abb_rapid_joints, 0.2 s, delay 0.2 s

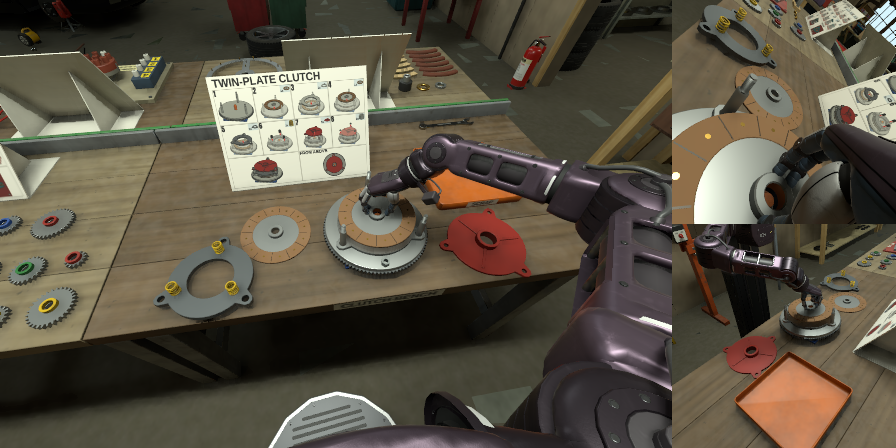R joints 75 60 -89 91 106 -48 -41, 510 -212 947, -1 1 -100, 47 88 0, 32, tips 12 18 104, 20 63 105, 5 62 105, -9 36 47, -18 35 43. Torso joints 718. Base. Head -13 52. Camera 125 -21 1432, 60 -14 -79, -23 -97 0
MoveAbsJ [74.6,59.7,-88.6,91.2,106.0,-47.7,-40.9], vmax, fine, tool0;
g_MoveTo 31.8;
Set_thumb [11.8,18.2,104.5];
Set_index [20.3,63.0,105.4];
Set_middle [5.0,62.1,105.0];
Set_ring [-9.0,36.0,46.7];
Set_little [-18.3,35.1,42.7];
Set_torso [718.2];
Set_base [0.0,0.0,0.0];
Set_head [-13.2,52.0];

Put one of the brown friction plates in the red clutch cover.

MoveAbsJ [75.6,60.2,-88.1,91.9,106.0,-48.9,-40.2], vmax, fine, tool0;
g_MoveTo 16.9;
Set_thumb [15.0,42.7,96.5];
Set_index [18.3,50.5,102.8];
Set_middle [4.8,51.7,101.7];
Set_ring [-8.7,35.8,46.9];
Set_little [-18.0,35.1,42.6];
Set_base [0.0,-0.2,0.0];
